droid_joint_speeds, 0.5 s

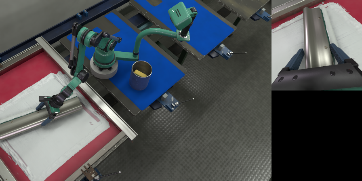R joints 29 41 164 -29 54 -137, 310 -253 37, 33 -63 -70, -89 -46 0, 71. Camera 739 28 1057, -50 12 -86, -1 99 14

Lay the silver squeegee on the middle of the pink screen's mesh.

[0.00, 0.00, 0.00, 0.00, 0.00, 0.00, 0.00]
